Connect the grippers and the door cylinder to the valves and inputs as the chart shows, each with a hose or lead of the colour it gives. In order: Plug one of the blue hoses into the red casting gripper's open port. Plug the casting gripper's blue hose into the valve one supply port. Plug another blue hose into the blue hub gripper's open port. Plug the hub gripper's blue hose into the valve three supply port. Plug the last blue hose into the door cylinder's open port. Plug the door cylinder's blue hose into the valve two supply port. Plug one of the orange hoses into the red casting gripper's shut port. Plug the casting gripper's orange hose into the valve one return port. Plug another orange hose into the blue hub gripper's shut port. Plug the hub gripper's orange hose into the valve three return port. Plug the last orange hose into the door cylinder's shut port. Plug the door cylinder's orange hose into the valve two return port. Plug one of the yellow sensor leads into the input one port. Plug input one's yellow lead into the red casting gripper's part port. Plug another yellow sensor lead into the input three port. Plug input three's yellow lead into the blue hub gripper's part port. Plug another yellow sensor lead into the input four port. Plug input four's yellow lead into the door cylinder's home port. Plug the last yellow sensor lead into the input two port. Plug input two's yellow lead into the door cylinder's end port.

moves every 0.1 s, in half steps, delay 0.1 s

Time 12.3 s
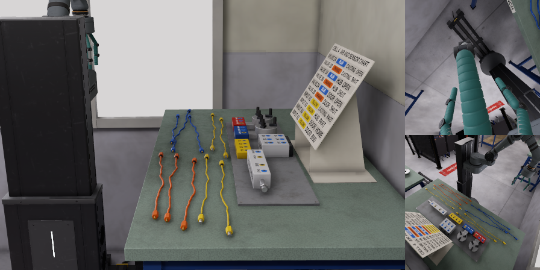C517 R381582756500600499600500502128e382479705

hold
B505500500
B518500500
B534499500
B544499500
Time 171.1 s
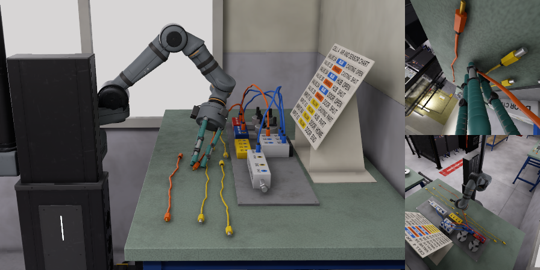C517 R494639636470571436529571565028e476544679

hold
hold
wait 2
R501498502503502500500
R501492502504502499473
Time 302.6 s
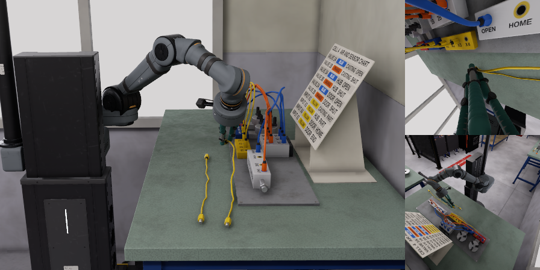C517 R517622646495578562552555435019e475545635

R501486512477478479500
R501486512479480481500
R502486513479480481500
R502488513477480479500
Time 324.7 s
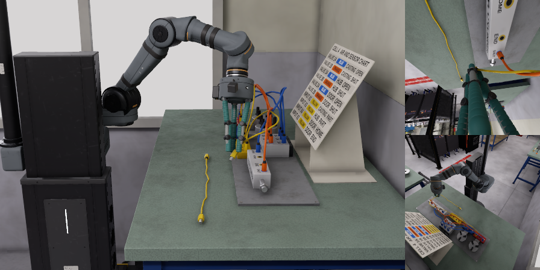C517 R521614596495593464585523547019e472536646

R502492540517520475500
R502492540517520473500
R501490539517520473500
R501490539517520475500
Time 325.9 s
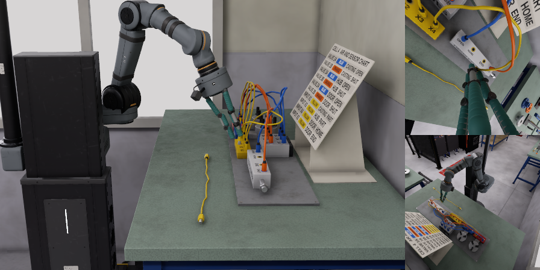C517 R526611622543590490590457499019e448524659

R554524513510514483500
R561530505504506492500
R553526501
R537518500500500497500
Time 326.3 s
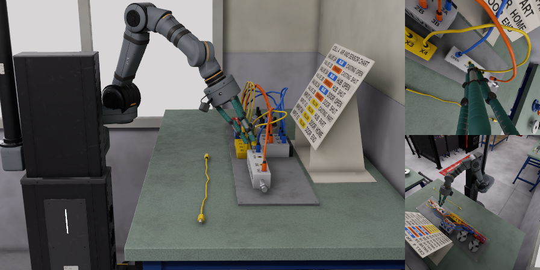C517 R538617624550586492585449488019e455527657

R520510500
hold
hold
hold
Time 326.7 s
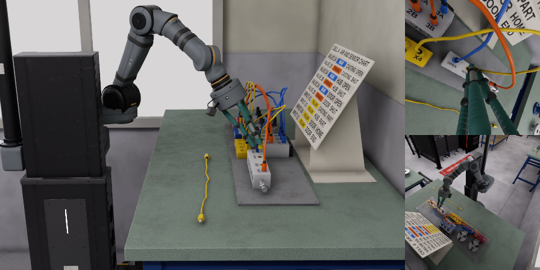C517 R540618624551585492585448488019e457528656

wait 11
R500508500
R500516500501500502500
R501518502
R500516500
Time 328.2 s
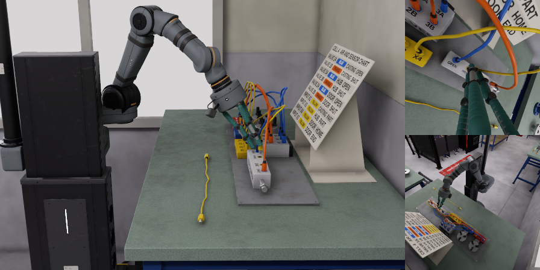C517 R540620624551586492585449488019e458528655

R498514501
R498512501
R498510501
hold
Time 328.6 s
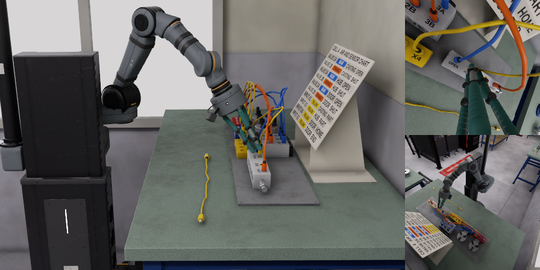C517 R540623624551586492585449488019e459529655

R498506501
R498508501
hold
hold
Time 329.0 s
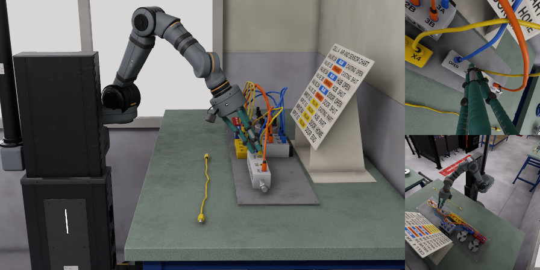C517 R540623624551585492585448488019e459529655

hold
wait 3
R497518502
R495528504
R495530504
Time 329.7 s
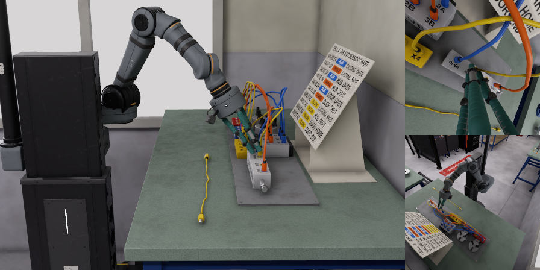C517 R540624624552585492584447488019e459529655

R497532502
hold
R497524502
R497526502
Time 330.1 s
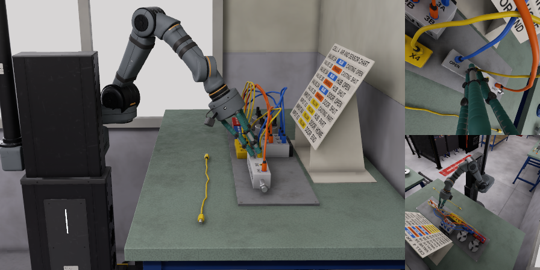C517 R540626624553584491584446488019e459529655

R497524502
R498514504
R500504503
R498500501
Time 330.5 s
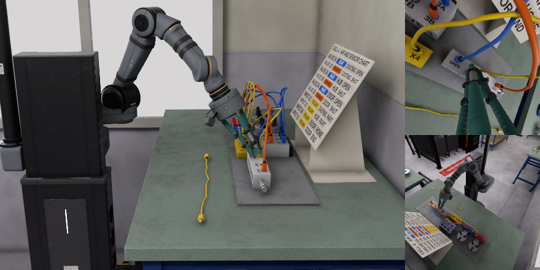C517 R540626624551585492585448488019e459529655

R498498501
R498496501
hold
hold
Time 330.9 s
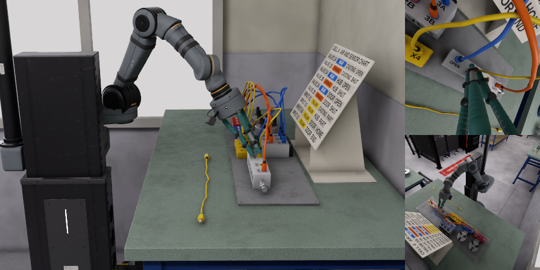C517 R540626624550586492585449488019e459529655

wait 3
R498500501
R498502501500500500510
hold
hold
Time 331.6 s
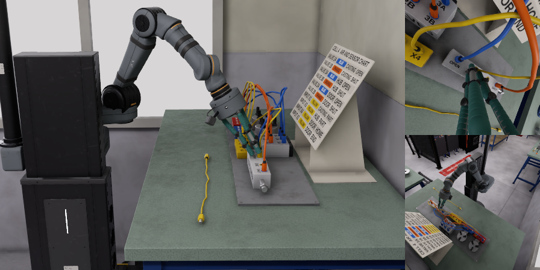C517 R540626624551586492585449488023e459529655

hold
hold
hold
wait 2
R480490503
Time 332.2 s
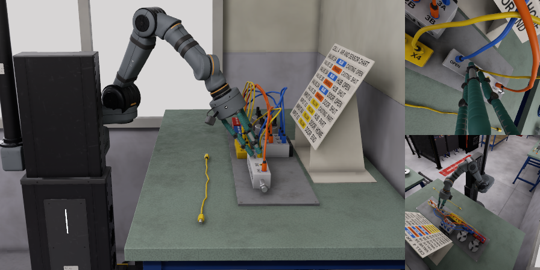C517 R540626624550586492585449488028e459529655

R456480505
R440472509506504505500
R436474515514510512500
R452482516520516517500
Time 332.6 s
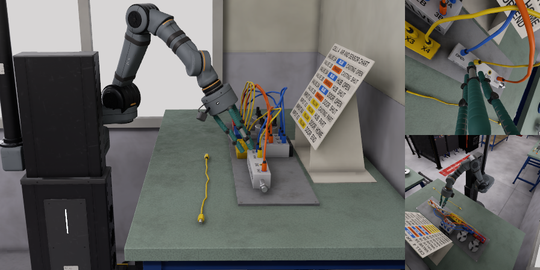C517 R530621626548587494586451484029e450525658

R468488514523520521523
R477492512524520522500
R481494511524520522500
R482494513524520522500
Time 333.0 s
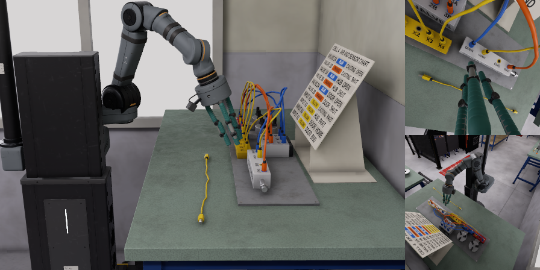C517 R523618630535594503588468465040e451525656

R483494515525520521500
R483494515525520521500
R483496515525520521500
R485496516525518521500
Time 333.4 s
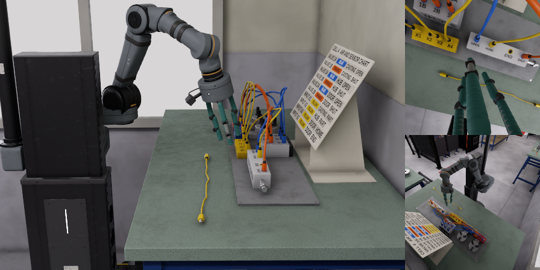C517 R519616633521596517585491448052e456528650

R485498516524518519500
R485498516524520519500
R485498516525520521500
R487502517525518521500
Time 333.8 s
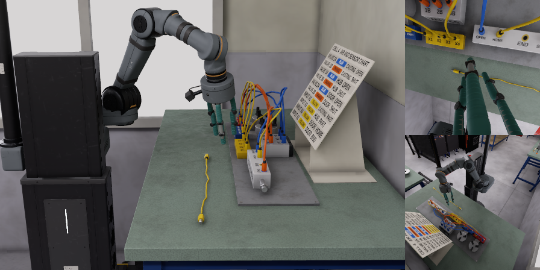C517 R516616636511595530577511437052e460530646

R486504515524518519500
R486504515524520519500
R486506515524520519500
R485508513525518521500
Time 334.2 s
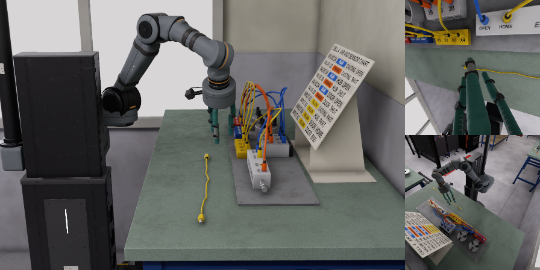C517 R512616640501588548561537430052e465534637

R485510513525518521500
R487512512523520521500
R488514514524520519500
R488514511524520519500
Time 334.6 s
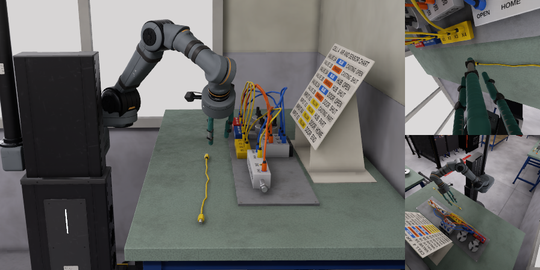C517 R509619643497577563543558431052e469539629

R489516508524520519500
R490518510524520519500
R488520511523518521500
R488520511523518521500
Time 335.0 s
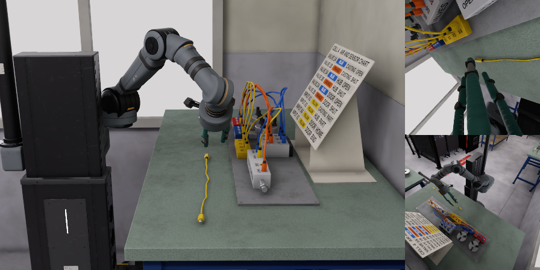C517 R507622645496565576525574438052e471544623

R490524510524520519500
R485532511521518519500
R482540516516514515500
R483540517509508508500
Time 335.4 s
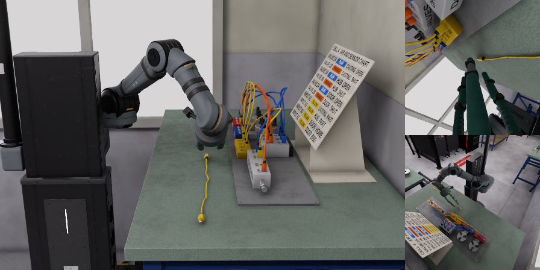C517 R504629648499549587502587451052e474553614

R487534512
R492520506
hold
R500500500500500500500
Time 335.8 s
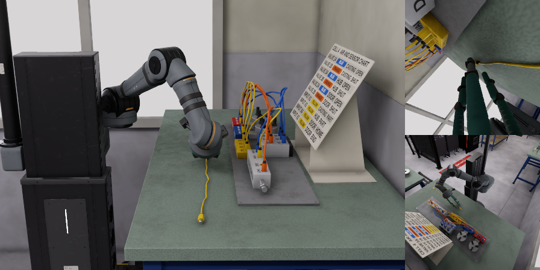C517 R501635651500546589499589454052e474555614

hold
R500500500
hold
hold
R497506502503500500476
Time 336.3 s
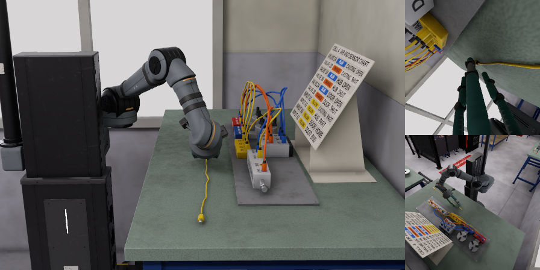C517 R501634651500546589499589454052e474555613

R496512505504502499500
R501518512
R507520517
R507518517
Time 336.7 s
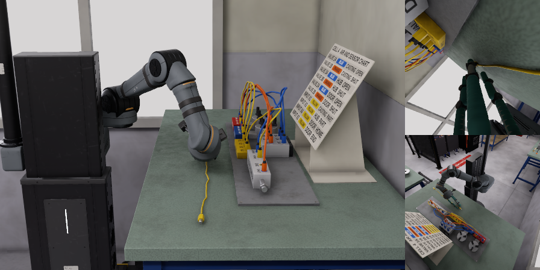C517 R501637653501544590499590456036e476558613

R507514512500500500500
R503508508
hold
hold
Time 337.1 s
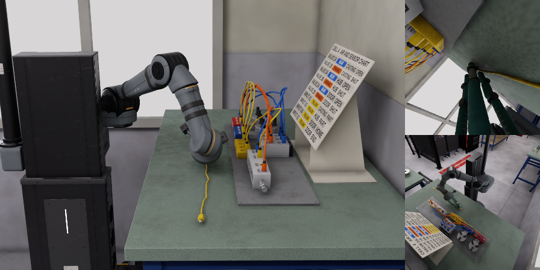C517 R502639654501544590499590456028e477559614

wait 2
R501508504
R500506503497502500472
R500508503
hold
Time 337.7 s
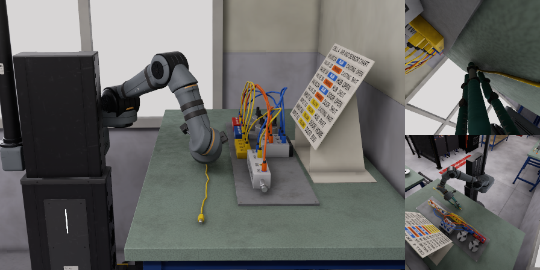C517 R502639655502545589498589455024e476558614

R501508502
hold
hold
hold
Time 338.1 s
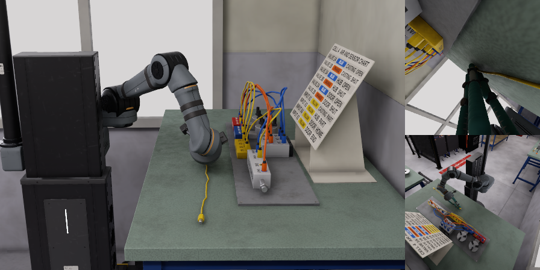C517 R502639655502545589498589455019e476559614

hold
hold
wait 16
R502484503
R505464506497498500500
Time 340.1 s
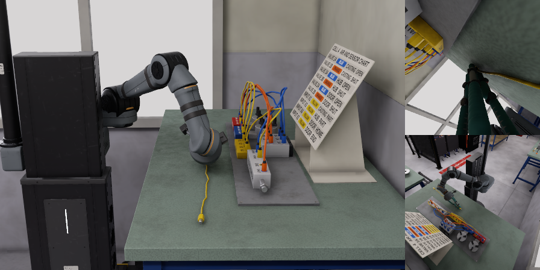C517 R502639655502545589498589455019e476558614

R513450511492492493500
R521450515487486485500
R523462518483482483500
R519474516481478481500
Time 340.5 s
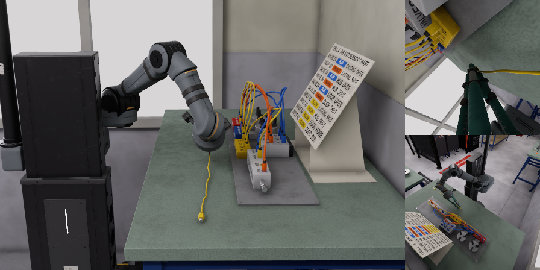C517 R506629657499552585508585448019e474548624

R514480512480478480500
R514482512479480478500
R512482513477480479500
R509484513477478479500
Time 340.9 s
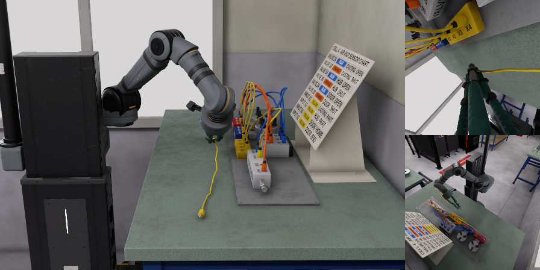C517 R509625659496564577527575439019e473543631

R511486512477478479500
R509486513479480481500
R509486513479480481500
R511486515477478479500
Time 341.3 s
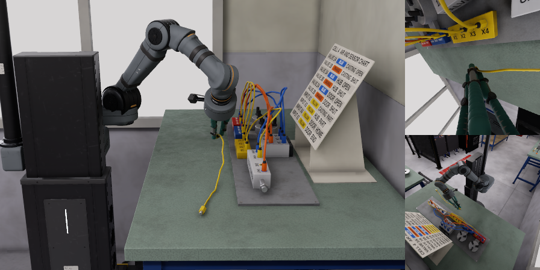C517 R511622662495578562550555434019e469536645

R511486515477478479500
R508486514477478479500
R508488514479480478500
R508488514480480480500
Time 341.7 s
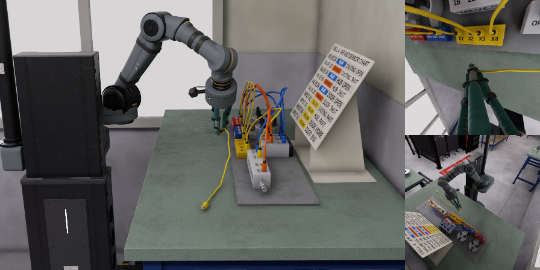C517 R513619665498587549567537436019e465532653

R508488514479478481500
R509490516477478479500
R508492514477480479500
R508492511477480479500
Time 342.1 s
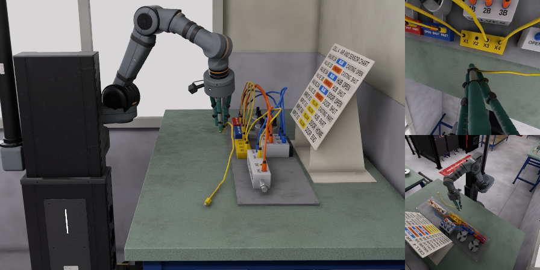C517 R515616669507594533583513445019e456527665

R508494511477480479500
R509496513479480481500
R508498511477478479500
R508500511477478479500
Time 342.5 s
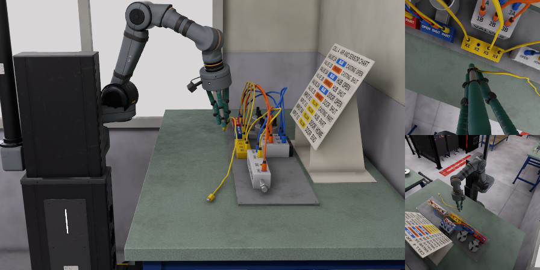C517 R517615671518597519591491459019e448524673

R507500510477480479500
R509500508477480479500
R509502508477480479500
R510506507477480479500
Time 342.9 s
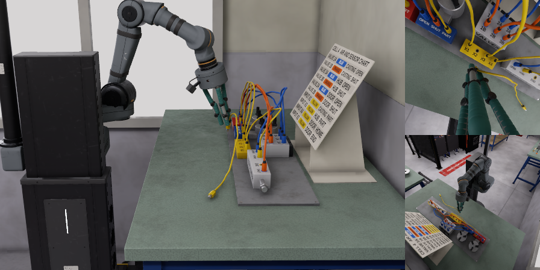C517 R519615673532595506593470477019e441523679

R515508507477478479500
R522512506479480481500
R537520503483486487500
R550526503490492493500
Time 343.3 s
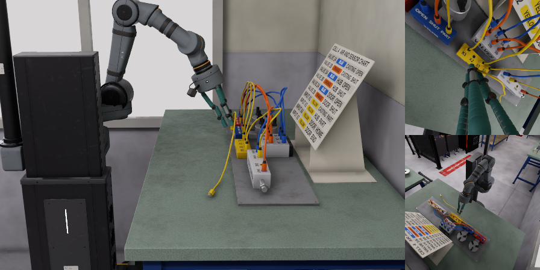C517 R523618675545589497589455498019e440523683

R548526502
R536520501
R519510499
hold
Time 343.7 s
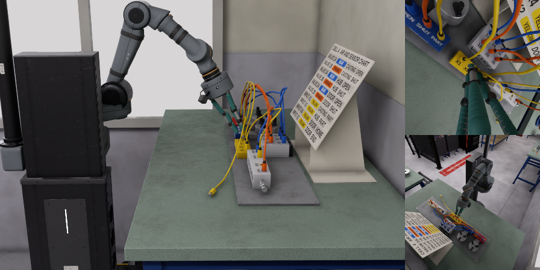C517 R532623675546588496589454501019e448526683

hold
hold
hold
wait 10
R500508500
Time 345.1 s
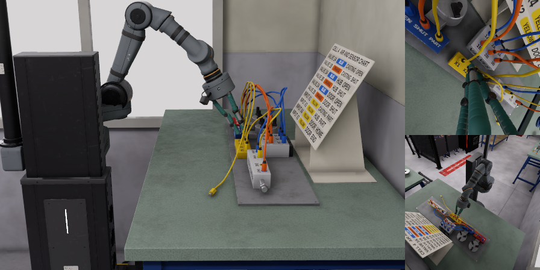C517 R532623675547588496588453501019e448526683

R500516500
R500518500
R500516500
R500516500
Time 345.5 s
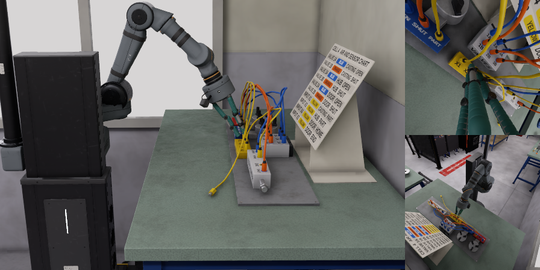C517 R532626675547588496588453501019e450526683

R500518500
hold
hold
hold
